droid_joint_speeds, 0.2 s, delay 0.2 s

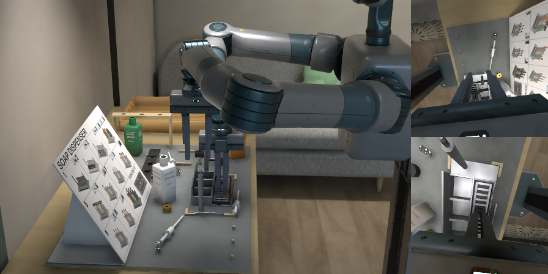R joints 96 16 -109 116 -92 71 10, 468 -1 886, -1 1 -100, -100 0 1, 7. L joints 107 44 -94 117 -76 91 -17, 522 200 1068, -1 0 -100, 100 0 -1, 40. Torso joints 703. Base. Camera 406 1586 1661, 6 -93 -37, -100 -7 -1

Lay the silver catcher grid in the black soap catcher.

[0.00, -0.01, 0.00, -0.01, 0.01, 0.01, 0.00, 0.84, 0.00, 0.00, 0.00, 0.00, 0.00, 0.00, 0.00, 0.69, 0.000, 0.000, 0.000, 0.00]
